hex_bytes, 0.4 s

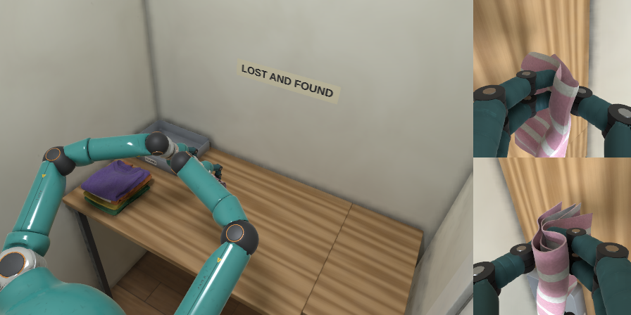R -40 867 939, 39 76 52, -53 64 -56, 0, tips 0 -13 143, 12 2 144, -12 3 145. L -129 867 1029, 38 77 52, 53 -64 56, 0, tips 0 12 143, 12 -3 143, -12 -3 143. Base. Camera 1885, 2 63 78, 100 -4 0

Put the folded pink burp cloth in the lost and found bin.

800800800800800800FFF800800800800800800800800800800800800800800800FFF800800800800800800800800800B987909AF
